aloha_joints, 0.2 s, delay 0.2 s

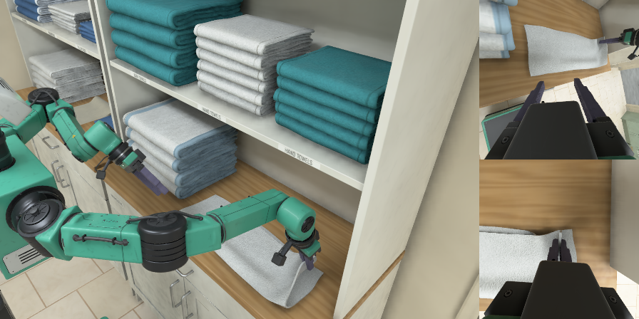R joints 106 63 -121 64 105 -59 3, 561 -508 41, 34 0 -94, -10 -99 -4, 3. L joints 98 43 -100 140 57 -51 111, 396 -83 135, 36 -59 -72, -13 -80 59, 61. Torso joints 679. Camera -37 -865 810, 58 60 -55, 72 -69 0
[1.711, 0.743, -1.741, 2.447, 0.986, -0.889, 1.938, 0.76, 1.858, 1.099, -2.107, 1.111, 1.835, -1.033, 0.058, 0.04, 0.679]

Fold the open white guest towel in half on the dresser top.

[1.711, 0.743, -1.741, 2.447, 0.986, -0.889, 1.937, 0.76, 1.832, 1.102, -2.111, 1.134, 1.821, -0.994, 0.081, 0.23, 0.679]
